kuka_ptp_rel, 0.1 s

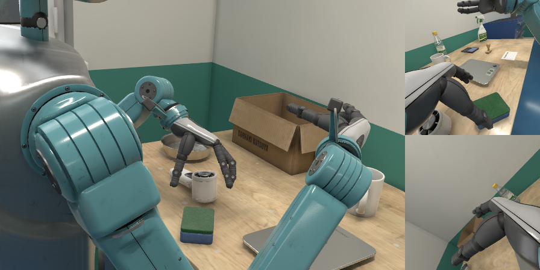R joints 32 14 8 121 67 -62 71, 546 -150 296, 17 98 12, 98 -16 -10, 96, tips 15 -12 123, 21 106 124, 4 106 125. L joints 33 15 -20 124 54 -89 22, 432 35 101, -24 -47 -85, -82 57 -8, 96, tips 15 10 124, 21 -103 125, 4 -103 125. Torso joints 230. Camera -96 -730 542, 53 78 -34, 84 -54 7

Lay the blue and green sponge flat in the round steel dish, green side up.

L: PTP_REL {A1 -1.78, A2 -0.07, A3 -0.95, A4 -0.31, A5 -1.30, A6 1.79, A7 -1.02}
